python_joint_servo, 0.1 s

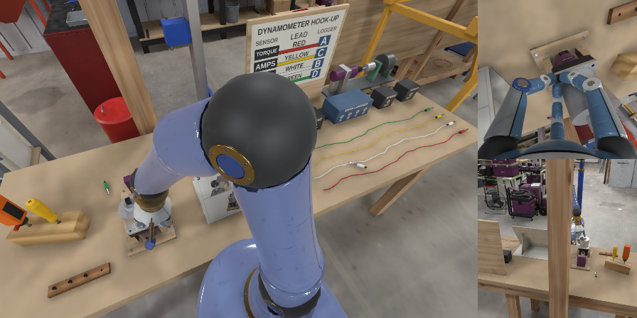R joints -31 9 5 134 5 20 -14, 364 235 120, 20 21 -96, 67 68 29, 9, tips 0 -10 146, 12 6 147, -12 7 147. Torso joints 592. Base. Camera 11 121 732, 59 -25 -77, -39 -92 0
arm.servo_j([-0.541, 0.161, 0.091, 2.344, 0.093, 0.347, -0.250])
arm.gripper.move(0.009)
arm.move_thumb(0.000, -0.010, 0.146)
arm.move_index(0.012, 0.006, 0.147)
arm.move_middle(-0.012, 0.007, 0.147)
torso.move(0.592)
base.move(0.000, 0.000, 0.000)

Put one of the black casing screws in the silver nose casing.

arm.gripper.move(0.012)
arm.move_thumb(0.000, -0.013, 0.146)
arm.move_index(0.013, 0.007, 0.147)
arm.move_middle(-0.013, 0.007, 0.147)
